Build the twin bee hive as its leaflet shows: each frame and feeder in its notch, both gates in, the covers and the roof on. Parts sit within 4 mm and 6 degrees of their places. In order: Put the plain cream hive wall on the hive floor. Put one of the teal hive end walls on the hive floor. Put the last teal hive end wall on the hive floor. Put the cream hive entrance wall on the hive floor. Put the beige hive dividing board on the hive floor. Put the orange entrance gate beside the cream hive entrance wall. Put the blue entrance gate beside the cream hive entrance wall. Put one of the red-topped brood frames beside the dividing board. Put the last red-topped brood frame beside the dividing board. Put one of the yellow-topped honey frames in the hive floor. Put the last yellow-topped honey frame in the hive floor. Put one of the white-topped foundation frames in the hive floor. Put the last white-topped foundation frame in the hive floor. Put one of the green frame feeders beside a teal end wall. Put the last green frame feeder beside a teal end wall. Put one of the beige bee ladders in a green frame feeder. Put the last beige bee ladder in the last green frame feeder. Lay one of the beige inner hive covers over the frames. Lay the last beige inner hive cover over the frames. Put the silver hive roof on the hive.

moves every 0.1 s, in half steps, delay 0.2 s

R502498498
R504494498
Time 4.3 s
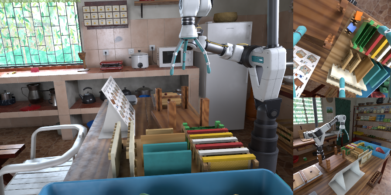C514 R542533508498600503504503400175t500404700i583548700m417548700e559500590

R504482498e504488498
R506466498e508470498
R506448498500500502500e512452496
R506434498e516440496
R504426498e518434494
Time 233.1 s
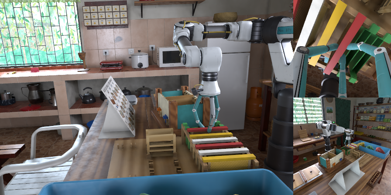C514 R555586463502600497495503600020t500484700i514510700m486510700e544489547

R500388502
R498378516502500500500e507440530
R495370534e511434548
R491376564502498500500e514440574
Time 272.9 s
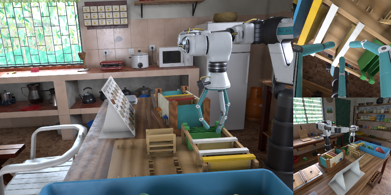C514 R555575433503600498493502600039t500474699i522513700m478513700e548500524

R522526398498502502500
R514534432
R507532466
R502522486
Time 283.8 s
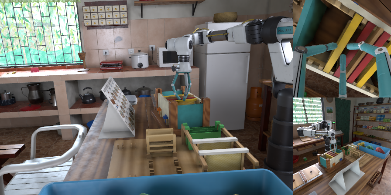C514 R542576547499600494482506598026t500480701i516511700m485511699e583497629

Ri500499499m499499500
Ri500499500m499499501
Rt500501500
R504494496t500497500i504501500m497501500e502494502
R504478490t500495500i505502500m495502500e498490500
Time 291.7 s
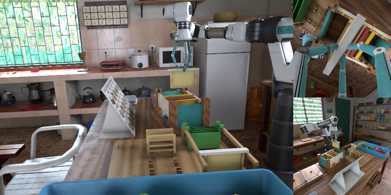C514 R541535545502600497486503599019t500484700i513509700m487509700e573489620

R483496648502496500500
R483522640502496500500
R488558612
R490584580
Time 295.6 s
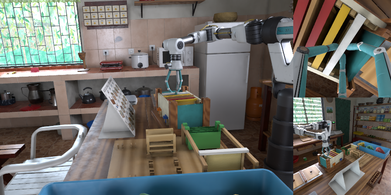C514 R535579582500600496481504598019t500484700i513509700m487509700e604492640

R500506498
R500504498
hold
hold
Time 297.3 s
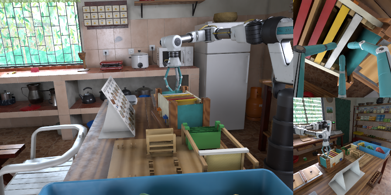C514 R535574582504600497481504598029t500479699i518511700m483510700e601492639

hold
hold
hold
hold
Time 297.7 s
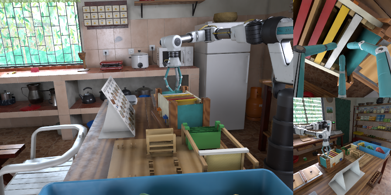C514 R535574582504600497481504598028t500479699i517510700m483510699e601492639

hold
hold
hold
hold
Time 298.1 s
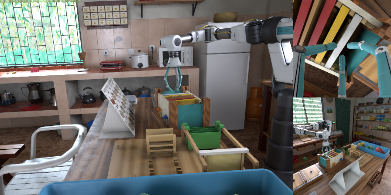C514 R535574582504600497481504598028t500479699i517510700m483510699e601492639

R504476492t500497500i503501499m497501500
R504456480t500495500i505503499m495503500
R507450446500502500500
R512458412
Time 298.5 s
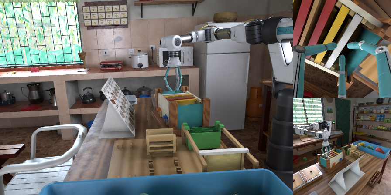C514 R535574582505600497481504598029t500478699i518510700m482511699e601492639

R517478382500502500500
R521492364500504500500e423512458
R525502359e415510450
R525504355500504500500e409506440
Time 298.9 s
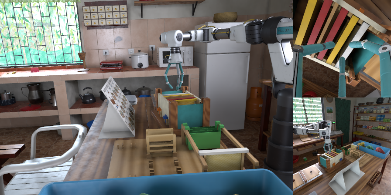C514 R536567571504600497482504598039t500474699i522513699m478513699e595493636

R525506355500504500500
R523504354
R525504353500504500500
R525504353
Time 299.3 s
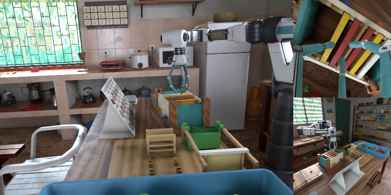C514 R539568549504600497484504599039t500474699i522513699m478513699e580495626

R525506351498504502500
R523506350498504502500
R523506348e423510380
R523506348500504502500
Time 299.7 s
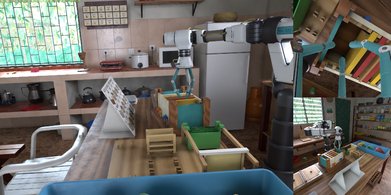C514 R542569526504600497486503599039t500474699i522513699m478513699e565497611

R525506349
R525508349500504502500
R525508353
R525508355498504500500
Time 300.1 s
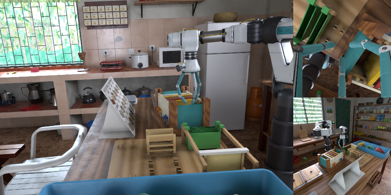C514 R545571502504600497488503599039t500474699i522513699m478513699e552498590

R525506355498504500500
R525508353
R525510351500504502500
R523510350500504502500e497504356
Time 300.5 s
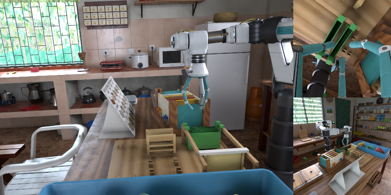C514 R549572479504600497490503599039t500474699i522513699m478513699e546501567

R521508350e505498360
R521504350498504502500e515500358
R525502353498504502500
R527504355498504502500
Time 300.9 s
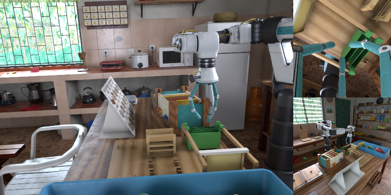C514 R552574456504600498492502600039t500474699i522513699m478513699e545501544

R527512361498504502500
R525520375
R518530408
R511536444498502502500
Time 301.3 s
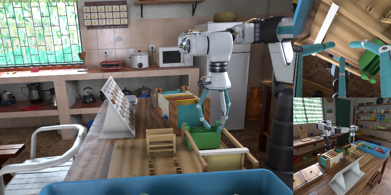C514 R556575433503600498494502600039t500474699i522513699m478513699e549502521

R505530474
hold
hold
hold
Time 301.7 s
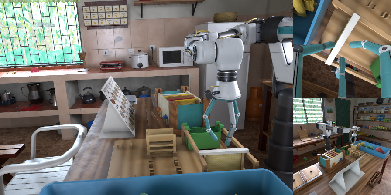C514 R558580421503600498495503600039t500474699i522513699m478513699e554504510

hold
R502518500
R502534500
R502548500502500502500
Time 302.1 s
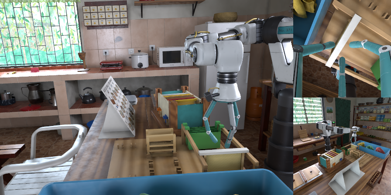C514 R557581421503600497495503600039t500474699i522513699m478513699e554505510

R502546500
R502532500
hold
hold
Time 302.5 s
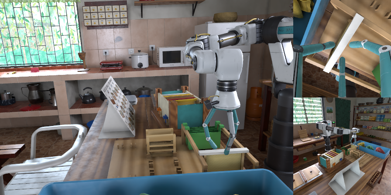C514 R557588421502600497495503600039t500474699i522513699m478513699e555508509

hold
hold
Rt500512500i491495500m509494500
hold
Rt500509500m507496500
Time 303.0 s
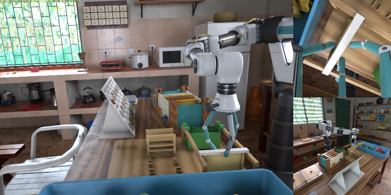C514 R557590421502600498495503600039t500474699i522513699m478513699e555509509

Rt500509499i496496500m505496499
Rt500513498i495494500m507494499
Rt500516497i494491500m508491498
Rt500518495i493489498m508489497
Rt500520493i493487496m507487495
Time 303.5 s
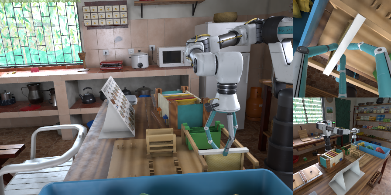C514 R557590421502600497495503600022t500483701i515510700m485510700e555509509

Rt500519493i493485494m507485494
hold
hold
hold
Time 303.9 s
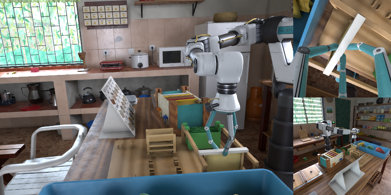C514 R557589421502600497495503600019t500484701i513509700m487510700e555509509

R502478498
R502454496
R502426498
R502410500
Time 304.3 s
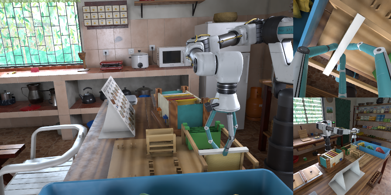C514 R557589421502600498495503600019t500484701i513509700m487509699e555509509

R502398502
R502392506
R499382524500498500500
R495376548
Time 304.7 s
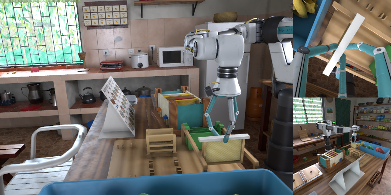C514 R557575421502600497495503600019t500484701i513509700m487509699e554502510

R492386580502496498500
R490402604502496498500
R487430624502496498500
R489454638502496500500
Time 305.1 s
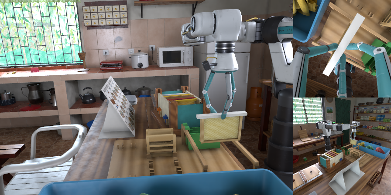C514 R556557429502600497494503600019t500484701i513509700m487509699e551493516

R487470646502494500500
R487478648
R487478648502494498500
R487476648
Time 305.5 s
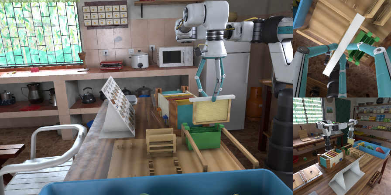C514 R553549450502600497491503600019t500484701i513509700m487509699e545489535

R489474648502494498500
R489472648
R489474646502494500500
R487476646
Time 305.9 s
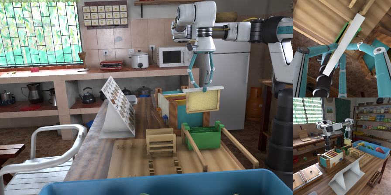C514 R551546474502600497489503599019t500484701i513509700m487509699e544489558

R485478646502494500500
R483478648
R483478648502494500500
R485478648
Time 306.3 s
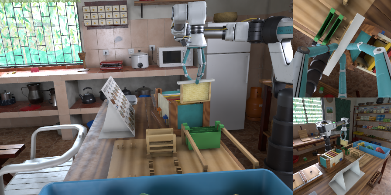C514 R548543497502600497486503599019t500484701i513509700m487509699e549489581

R485480646502494498500
R485486642
R487510624502496500500
R492536600502496500500
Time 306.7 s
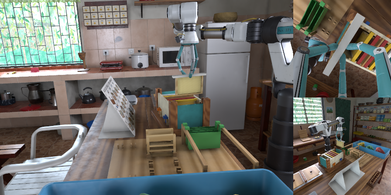C514 R545540521502600498483503599019t500484701i513509700m487509699e559489602

R495554566
R499554536
R500538514
hold
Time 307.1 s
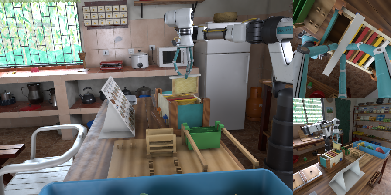C514 R543545536503600498481502598019t500484701i513509700m488509699e570492617

hold
hold
R504498498
hold
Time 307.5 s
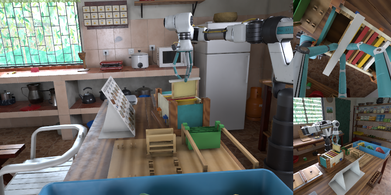C514 R542549537503600499481502598019t500484701i513509700m488509699e572493618

R504498498498500500500
R506506502492502502500
R508518506488502504500
R510542508486502504500
R508564506488502504500
R504582504490502502500
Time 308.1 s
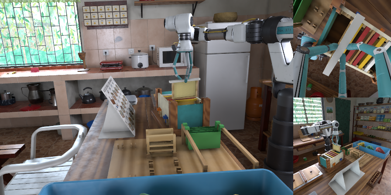C514 R543550538502600496482505598019t500484701i513509700m488509699e574493621

R502592502
R504590500496500504500
R506582502498500508500
R506568500498500512500
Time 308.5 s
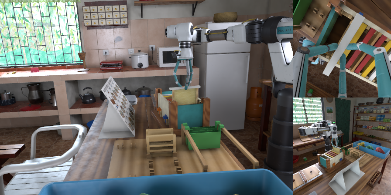C514 R543560538501600490483510598019t500484701i513509700m488509699e579496625

R506552500498500512500
R504532498
hold
hold
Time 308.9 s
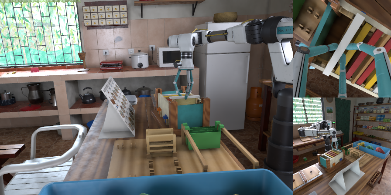C514 R543573539497599489482511598019t500484701i513509700m488509699e581498627

R504498500500500502500
hold
hold
hold
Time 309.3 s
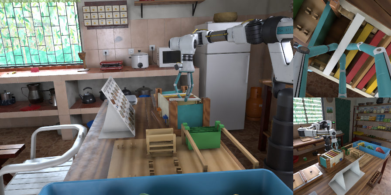C514 R543576538495599488482511598019t500484701i513509700m488509699e581498627

R502500496
R502502496
R502506496e500494500
R504508498
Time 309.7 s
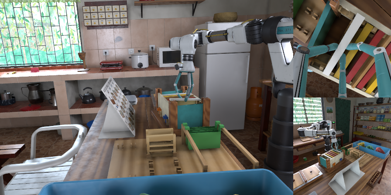C514 R543576538494599488482511598019t500484701i513509700m488509699e582498627

R506506498
R508504498502500498500
R506504498502500496500
R502506498502500494500
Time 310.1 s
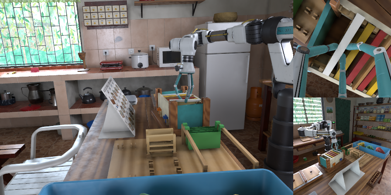C514 R543578538494599488482511598019t500484701i513509700m488509699e581497627

R500508498502500492500
R500508498502500492500
R500508498502500492500
R498508498
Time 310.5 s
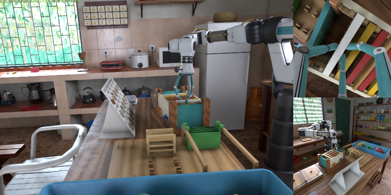C514 R544579538498599489482510598019t500484701i513509700m488509699e580498626

R500504500500500496500
hold
hold
hold
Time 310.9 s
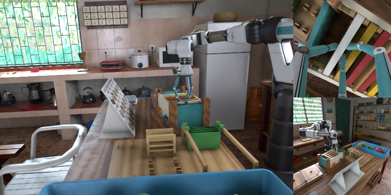C514 R543580538501599490482510598019t500484701i513509700m488509699e579499625

R502498500t500503499i500499500m499499501
R502496500t500501499m500499500
R502492500t500500499i501500500m500500499
R502486500t500500499i501500500m499500500
R504470500t500499500i502501500m498501500
R504458500t500499500i502501500m497501500
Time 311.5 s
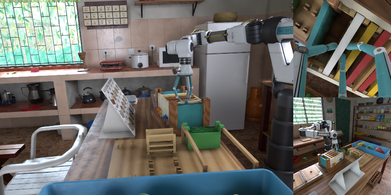C514 R543580538501599490482510598021t500481701i514509700m487509699e579498625

R504462498t500495500i504502500m495502500
Rt500497499i503501499m496501500
R504488498t500500499i501500500m499499501
Ri500499500
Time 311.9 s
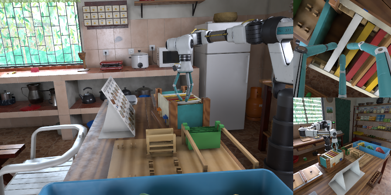C514 R543576539501599490482510598028t500479701i517511700m484511699e579497625

Rm501499500
Rt500501500
R502494498t500498500i502501500m498501500
R502478496t500493500i507504500m492504500
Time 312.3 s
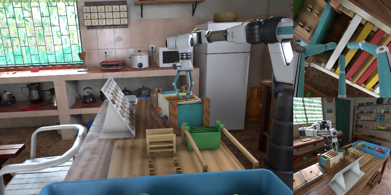C514 R543574539501599490482510598029t500478700i518511700m483510700e579497625

R504458490t500487500i511506500m488507500
R507438470502502500500t500485500i514508500m486508500
R511430444t500484500i515508500m486508500
R516448410504504498500t500484500i515508500m485508500
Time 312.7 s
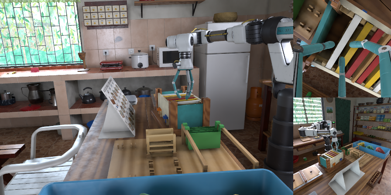C514 R543572538501599490483510598045t500470700i525515700m475514700e579497625

R521474386504506498500t500484500i515508500m485509500
R523498368506508498500t500488500i511507500m488507500e408510396
R525512363506508500500e411510384
R527518361504508500500
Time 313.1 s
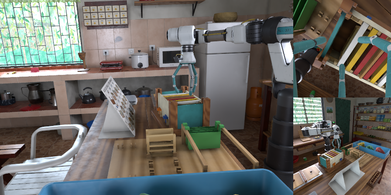C514 R545564527501600491484509598090t500448700i544525700m456525700e570497617

R527520363504508500500
R527520365504508500500
R525520367504508500500
R523526368504508500500
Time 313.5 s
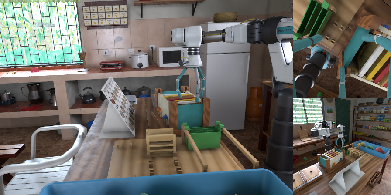C514 R549566506502600494489506599103t500442700i550529700m449529700e556499596

R521534374504506500500
R518550394502506500500
R516564420
R511566450500502500500
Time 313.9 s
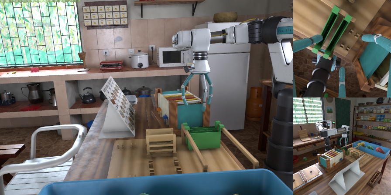C514 R552570486502600497493503600103t500442700i550529700m449529700e547502574

R507556474
R504536488
hold
hold
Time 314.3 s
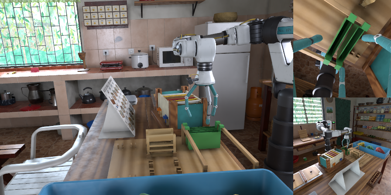C514 R554580475503600498495502600103t500442700i550529700m449529700e546507563

hold
hold
R504516498e500500504
R506534496500502500500e502510502
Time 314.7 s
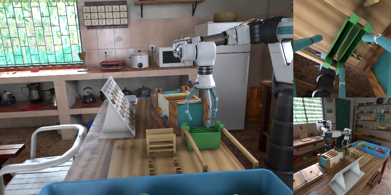C514 R554583475502600498495502600103t500442700i550529700m449529700e546508563

R508544496
R508544496
R506530496
hold
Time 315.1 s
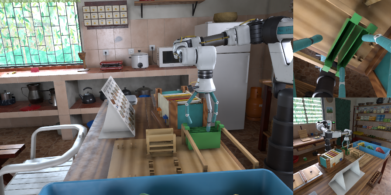C514 R554588475502600498496502600103t500442700i550529700m449529700e546509562

hold
hold
hold
Ri510505500m491506500
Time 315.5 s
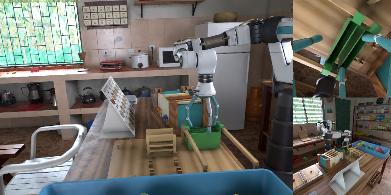C514 R554591474502600498496503600103t500442700i550529700m449529700e546511562

hold
hold
Ri506503499m492503499
Ri510504498m488503498
Ri514505497m484503497
